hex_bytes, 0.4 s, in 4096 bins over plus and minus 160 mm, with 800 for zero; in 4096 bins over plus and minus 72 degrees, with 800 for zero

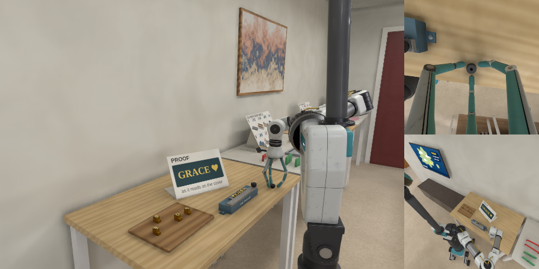R 359 524 1251, 0 100 0, 84 0 53, 38, tips 0 -25 200, 22 13 199, -22 13 200. Base. Camera 544, 0 21 98, 100 0 0

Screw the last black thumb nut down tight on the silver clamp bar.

80480280E800800800CD58008268007E17EF8048177E5806800800800
